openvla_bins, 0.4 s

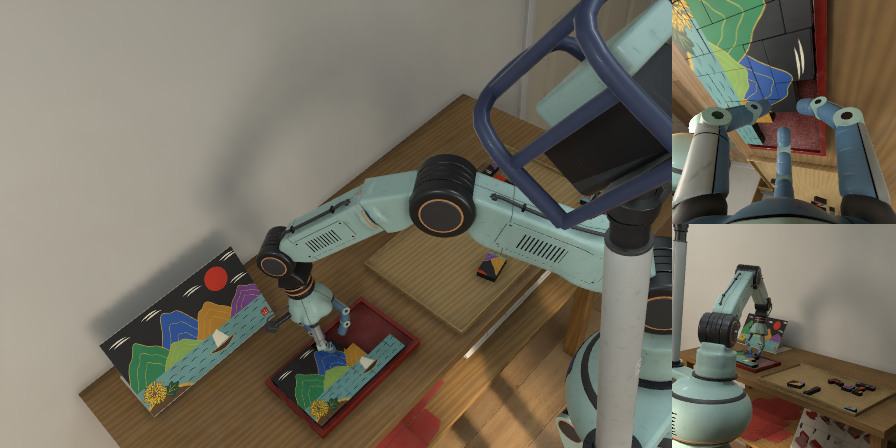R -11 234 1395, 37 72 58, 1 -63 78, 35, tips 0 -26 146, 22 13 146, -22 13 146. Base. Camera 1221, -13 -68 -73

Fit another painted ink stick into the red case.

165 103 134 130 130 131 52 128 129 128 127 128 128 129 127 127 128 128 128
